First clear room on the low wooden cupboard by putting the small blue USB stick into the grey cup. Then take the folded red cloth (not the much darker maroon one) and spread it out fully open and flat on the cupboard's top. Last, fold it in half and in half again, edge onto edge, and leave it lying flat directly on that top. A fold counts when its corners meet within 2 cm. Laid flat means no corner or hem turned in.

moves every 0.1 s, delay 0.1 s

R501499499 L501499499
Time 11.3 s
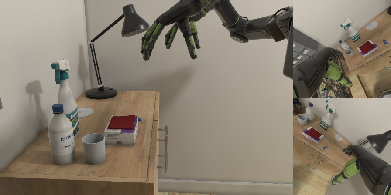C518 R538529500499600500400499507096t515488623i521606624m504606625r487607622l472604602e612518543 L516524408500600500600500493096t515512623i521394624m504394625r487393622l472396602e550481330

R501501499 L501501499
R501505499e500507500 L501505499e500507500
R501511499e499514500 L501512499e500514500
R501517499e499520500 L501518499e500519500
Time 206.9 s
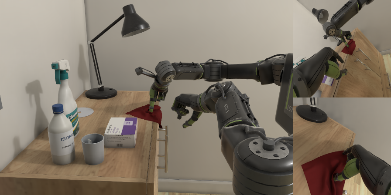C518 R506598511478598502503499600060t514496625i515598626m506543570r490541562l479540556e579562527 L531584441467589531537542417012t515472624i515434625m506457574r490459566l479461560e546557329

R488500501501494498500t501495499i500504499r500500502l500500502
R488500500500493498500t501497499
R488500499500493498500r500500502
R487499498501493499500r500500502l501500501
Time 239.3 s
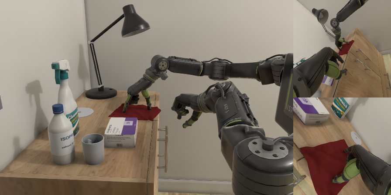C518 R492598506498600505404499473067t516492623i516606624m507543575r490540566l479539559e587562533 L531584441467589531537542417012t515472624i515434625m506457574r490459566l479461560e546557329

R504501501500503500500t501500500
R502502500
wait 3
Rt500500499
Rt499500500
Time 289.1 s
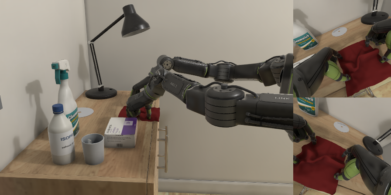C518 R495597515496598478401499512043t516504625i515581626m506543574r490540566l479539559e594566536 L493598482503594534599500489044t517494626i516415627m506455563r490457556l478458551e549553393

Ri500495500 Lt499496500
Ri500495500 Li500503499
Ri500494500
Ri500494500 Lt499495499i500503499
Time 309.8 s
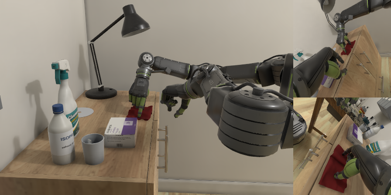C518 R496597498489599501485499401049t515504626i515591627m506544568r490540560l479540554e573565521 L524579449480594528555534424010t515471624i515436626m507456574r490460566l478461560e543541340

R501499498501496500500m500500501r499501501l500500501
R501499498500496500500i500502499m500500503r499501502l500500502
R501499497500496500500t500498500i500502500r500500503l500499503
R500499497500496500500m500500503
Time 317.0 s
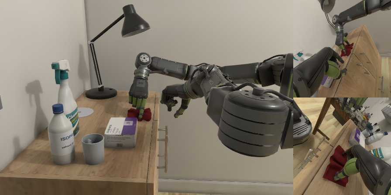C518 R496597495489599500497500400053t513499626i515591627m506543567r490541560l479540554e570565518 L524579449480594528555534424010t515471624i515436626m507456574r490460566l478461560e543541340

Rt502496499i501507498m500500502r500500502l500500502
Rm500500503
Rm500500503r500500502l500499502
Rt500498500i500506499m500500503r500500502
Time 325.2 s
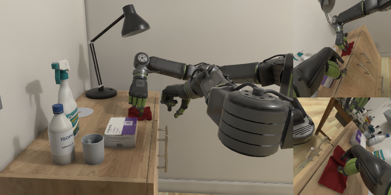C518 R496597495489599499503500400009t515531624i515567626m506544574r490540566l479539560e568564516 L524579449480594528555534424010t515471624i515436626m507456574r490460566l478461560e543541340

Rt500504500i501493499
R501501501t500504500i501492499
Rt500504500i501493500
R501501500t500504500
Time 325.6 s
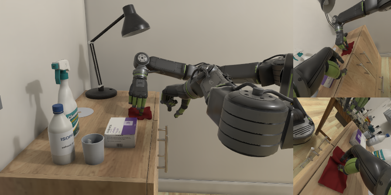C518 R495598495489599500503500400001t515535624i516559625m506544574r490540566l479539560e568564516 L524579449480594528555534424010t515471624i515436626m507456574r490460566l478461560e543541340

Rt500504500i501494500
Rt500504500i501493499
Rt500505500i501492499
Rt500505500i501493498
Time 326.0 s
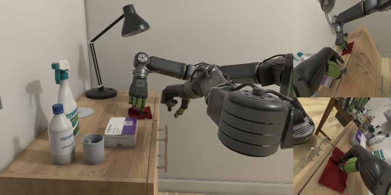C518 R495597495489599500503500400000t515539625i516554626m506544574r490540566l479539560e568564516 L524579449480594528555534424010t515471624i515436626m507456574r490460566l478461560e543541340

Rt500507499i501493498
Rt500505498i501494498
Rt501510497i502490497m500500498r500500499l500500499
Rt501514495i502485495m500500497r500500497l501500497
Rt501515495i502485495m500500497
Rm500500497r500500497l501501497
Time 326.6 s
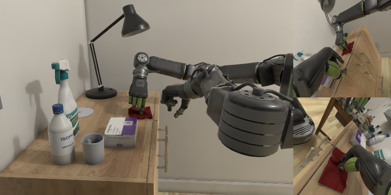C518 R495597496489599500503500400000t515539625i516553626m506544573r490540564l479539558e568564516 L524579449480594528555534424010t515471624i515436626m507456574r490460566l478461560e543541340

Rm500500497r500500497l501500497
Rm500500497
Rm500500497r500500497l500500498
Rm500500497l500500498
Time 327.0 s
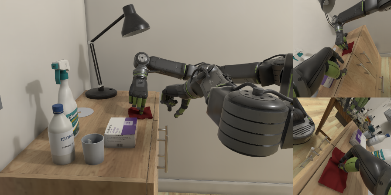C518 R496597495489599500503500400000t515539625i516553626m506544569r491540561l480539555e568564516 L524579449480594528555534424010t515471624i515436626m507456574r490460566l478461560e543541340

Rm500500497r500501497
Rm500500497l500501498
Rm500500497
R501501500503500500500t501511496i502489496m500500499r499500500l500501500
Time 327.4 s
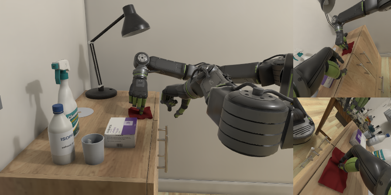C518 R496597495489599500503500400000t515539625i516553626m506544565r491541558l479540552e568564516 L524579449480594528555534424010t515471624i515436626m507456574r490460566l478461560e543541340

R501500502508500500500t501500498i500503500m500500505r499499504l500500503
R501500504509500500500t500490499i499512500m500500506l500499506
R501499505507500500500t500489499i498516501m500500506r500500507
R501499505t500489500i499514498m500500506l500500503
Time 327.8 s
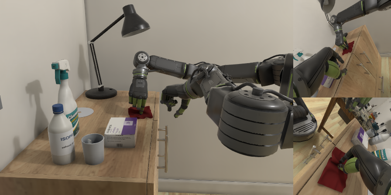C518 R495597497489599508503509400000t515536624i516554626m506544568r490540560l479540555e568563517 L524579449480594528555534424010t515471624i515436626m507456574r490460566l478461560e543541340

R501500503t500495500i499514498m500500502l500500502
R501500501501500500500i499511498m500500502r500500502
Ri499509499m500500502
Rt500505500i500505501m500500502
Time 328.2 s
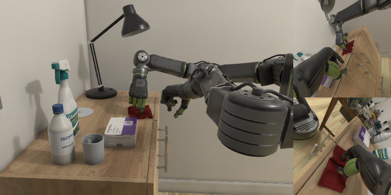C518 R495597499489599512503512401015t515526624i515569623m506544572r490540565l478540559e568562517 L524579449480594528555534424010t515471624i515436626m507456574r490460566l478461560e543541340

Rt501513497i501492500m500500499r500500498l501500499
Rt502522493i503480497m500500497r500500497l501500498
Rt503526489i504473492m500500497r500500497l501500497
Rt501516494i502483495m500500497r500500497
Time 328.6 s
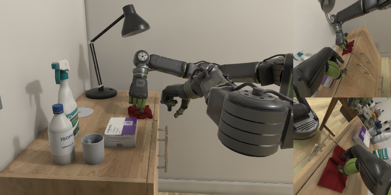C518 R496597499489599512503512401000t516539622i516564623m506544572r490540564l479539558e568562517 L524579449480594528555534424010t515471624i515436626m507456574r490460566l478461560e543541340

Rt500508498i500491498m500500497r500500497l500500498
Rt500505499i500494499l500500498
R501497499t500499500i500498499m500500499r500500499l500500499
Rt500488502i500507501m500500502r500500502l500500502
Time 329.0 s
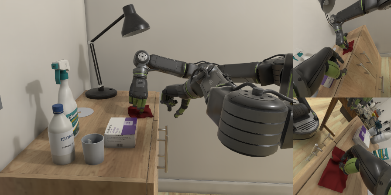C518 R496597499489599512503512401000t516544621i516558623m507544569r490540561l479540555e568562517 L524579449480594528555534424010t515471624i515436626m507456574r490460566l478461560e543541340

R501497499t499478504i499514503r500499503l500499504
Rt499478504i499515503m500500502r500500502
Rt499486502m500500502r500500502l500500502
Ri500505500m500500502l500500502
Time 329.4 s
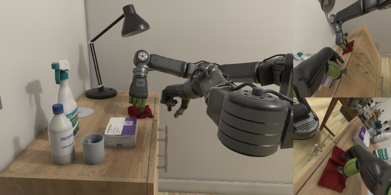C518 R496597499489599512503512401016t515525624i516570625m507544571r490539563l478539558e568562517 L524579449480594528555534424010t515471624i515436626m507456574r490460566l478461560e543541340

R501495500498499501500i499504500m500500503r500500502
R501491500496497503500
R501490502494496504500i499501500r500501501
R502492504493495505500i500499500
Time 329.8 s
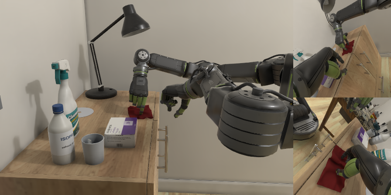C518 R496595499487599509504509401025t515520625i515575625m507543574r490539565l478539560e569562517 L524579449480594528555534424010t515471624i515436626m507456574r490460566l478461560e543541340

R502495504493495505500
R501498504494496504500
R500499502496497502500
hold
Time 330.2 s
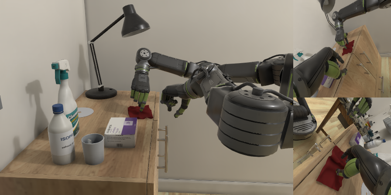C518 R496593500480598497511500401025t515519625i515575625m507543574r490540566l478539560e570562519 L524579449480594528555534424010t515471624i515436626m507456574r490460566l478461560e543541340

hold
hold
Rt500503500i500496500
Rt501506499i501495499l501500499
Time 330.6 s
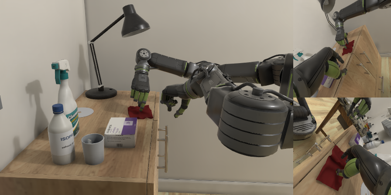C518 R495593501480598496512498401025t515519625i515575625m507543574r490540566l478539560e569562518 L524579449480594528555534424010t515471624i515436626m507456574r490460566l478461560e543541340

Rt500502500i500497500l501500500
hold
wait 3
R502502499
R502506499
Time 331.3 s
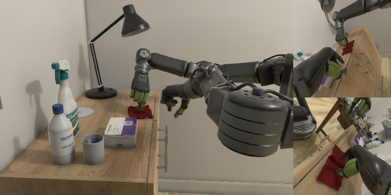C518 R495593501480598496512498401021t515522625i515571625m507543574r490540566l479539560e569562518 L524579449480594528555534424010t515471624i515436626m507456574r490460566l478461560e543541340

R501507499
R500506499
R501504499
hold
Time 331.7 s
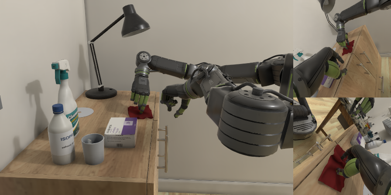C518 R495597500480598496512498401021t515522625i515571625m507543574r490540566l479539560e570564518 L524579449480594528555534424010t515471624i515436626m507456574r490460566l478461560e543541340

hold
Ri500501500
R501499499
R501500499
R501501499
R501501499
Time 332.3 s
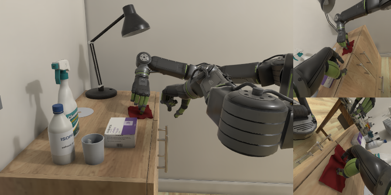C518 R496597500480598496512498401021t515522625i515572625m507544574r490540566l479539560e570564518 L524579449480594528555534424010t515471624i515436626m507456574r490460566l478461560e543541340

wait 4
R500501499501500500500
hold
R501501499
hold
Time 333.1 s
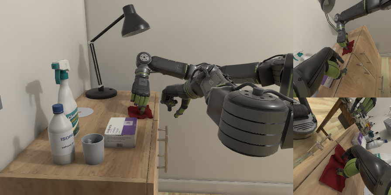C518 R496598500480598497512500401021t515522625i515572625m507544574r490540566l479539560e570564518 L524579449480594528555534424010t515471624i515436626m507456574r490460566l478461560e543541340

Rt501500499i500499500
hold
hold
Rt501499500i500501500
R501501500499500500500t500499501
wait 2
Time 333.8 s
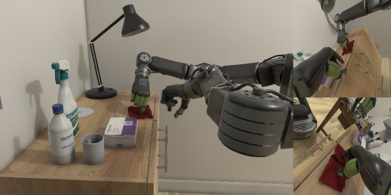C518 R496598500480598496512498401021t515522624i515572625m507544574r490540566l479539560e570565519 L524579449480594528555534424010t515471624i515436626m507456574r490460566l478461560e543541340

R500502499
Rt500498500
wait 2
Rt499503501i500495500
R501501501
R500502502t500504500i500495500
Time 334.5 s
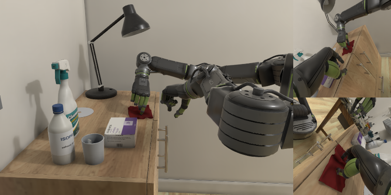C518 R496598500479598496512499401021t515522624i515572625m507544574r490540566l479539560e570565518 L524579449480594528555534424010t515471624i515436626m507456574r490460566l478461560e543541340

R500502503t500506500i500495500
R500501502t500505500i500495500
R500501502i500494500
R500502502t500504500i501494500
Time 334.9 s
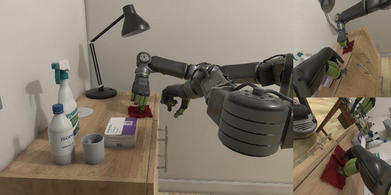C518 R495597502479598496512499401011t515528625i515565626m507544574r490540566l479539560e570564518 L524579449480594528555534424010t515471624i515436626m507456574r490460566l478461560e543541340

R500502502t500504500i501494500
R500501502t500504500i501494500
R500501503t499504500i500494500
R500502503t499505500i500493500
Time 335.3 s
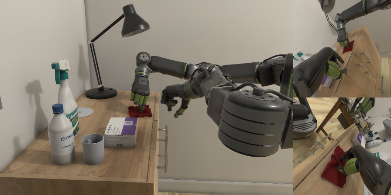C518 R495597503480598496512498401003t516533625i516559626m507544574r490540566l479539560e570563518 L524579449480594528555534424010t515471624i515436626m507456574r490460566l478461560e543541340

R501502503t500505500i501492499
R501502503t500505500i501491498
Rt500506500i501491498
Rt500506500i500496499
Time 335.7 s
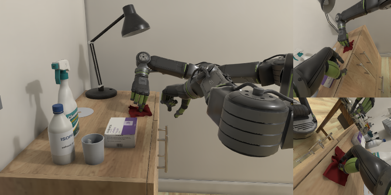C518 R495597504479598495512498401000t515538625i516554626m507544574r490540566l479539560e569563518 L524579449480594528555534424010t515471624i515436626m507456574r490460566l478461560e543541340

Rt500504499i501493498
Rt501509496i502488496m500500498r500500498l500501498
Rt502513495i503483494m500500497r500500497l500500497
Rm500500497
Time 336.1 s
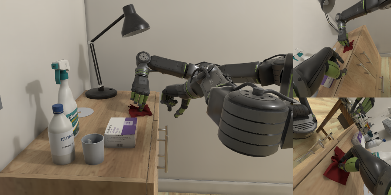C518 R495597505479598495512498401000t515539625i516554626m507544574r490540566l479539559e569563518 L524579449480594528555534424010t515471624i515436626m507456574r490460566l478461560e543541340

R501501500m500500497r500500497l501500497
Rm500500497r500500497
Rt501513495i502487495r500500498
Rt501506498i501495498m500500501r500500501l500500501
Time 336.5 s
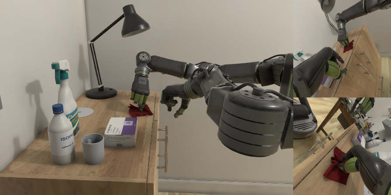C518 R495597504480598495512498401000t515538625i517552626m507544569r490540562l479539556e569563518 L524579449480594528555534424010t515471624i515436626m507456574r490460566l478461560e543541340

Rt500498499i499505500m500500505
Rt500495500i499507500m500500505r500500502
Rt500494500i499508499r500500502l500500502
Rt500495500i499507499
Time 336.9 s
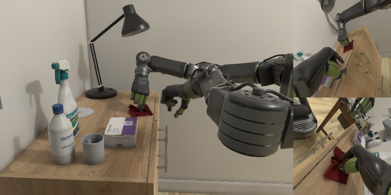C518 R495598505480598495512498401000t515537624i516555626m507543573r491540563l479539556e569563518 L524579449480594528555534424010t515471624i515436626m507456574r490460566l478461560e543541340

Rt501495500i500506499r500500502l500500502
Ri500501500r500500502l500500502
R501500499501501500500t501492501i499502501
R500500497t501492501i499501501
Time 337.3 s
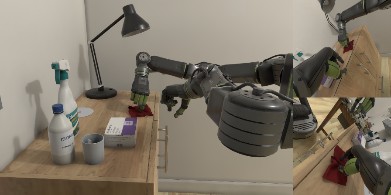C518 R495598505480598496512498401004t514534624i516563624m507544574r491540565l479539559e569563518 L524579449480594528555534424010t515471624i515436626m507456574r490460566l478461560e543541340

R500500496500502500500t501488500i499505500
R500500495500502500500t501490500i499506500
R500501496500502500500t501488500i500508500
R500500495500502500500t501491500i500505500
